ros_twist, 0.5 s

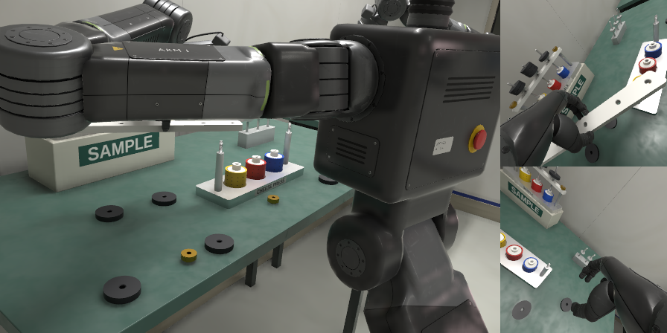R 392 -254 1134, 1 -1 -100, 94 33 0, 48, tips 15 15 125, 24 78 126, 6 79 125, -10 40 66, -22 40 59. L 363 274 1052, 0 1 -100, -94 33 0, 28, tips 15 -24 124, 24 -67 125, 6 -67 125, -10 -43 56, -22 -42 51. Base. Camera -389 634 1272, 74 -58 -35, -59 -80 9

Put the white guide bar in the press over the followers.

right_twist: {linear: {x: 0.000, y: -0.001, z: 0.000}, angular: {x: 0.00, y: 0.00, z: 0.00}}
right_gripper: {position: 0.049}
right_thumb: {thumb_x: 0.000, thumb_y: 0.000, thumb_z: 0.000}
right_index: {index_x: 0.000, index_y: 0.000, index_z: 0.000}
right_middle: {middle_x: 0.000, middle_y: 0.000, middle_z: 0.000}
right_ring: {ring_x: 0.000, ring_y: 0.000, ring_z: 0.000}
right_little: {little_x: 0.000, little_y: 0.000, little_z: 0.000}
left_twist: {linear: {x: 0.008, y: -0.174, z: 0.014}, angular: {x: 0.00, y: -0.01, z: 0.38}}
left_gripper: {position: 0.014}
left_thumb: {thumb_x: 0.000, thumb_y: 0.000, thumb_z: 0.000}
left_index: {index_x: 0.000, index_y: 0.000, index_z: 0.000}
left_middle: {middle_x: 0.000, middle_y: 0.000, middle_z: 0.000}
left_ring: {ring_x: 0.000, ring_y: 0.000, ring_z: 0.000}
left_little: {little_x: 0.000, little_y: 0.000, little_z: 0.000}
cmd_vel: {linear: {x: 0.000, y: 0.000}, angular: {z: 0.000}}
